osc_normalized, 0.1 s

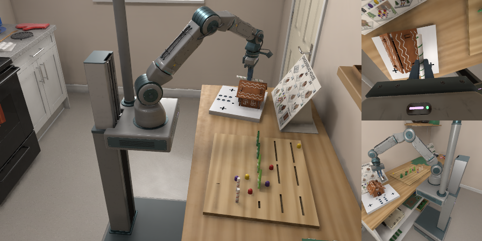R 531 337 220, 0 0 -100, -32 -95 0, 11. Base. Camera 359 -1272 984, -10 83 -55, 99 11 -1

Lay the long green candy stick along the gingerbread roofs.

[0.037, 0.105, -0.010, -0.007, 0.005, 0.035, 0.85, 0.000, 0.000, 0.000]
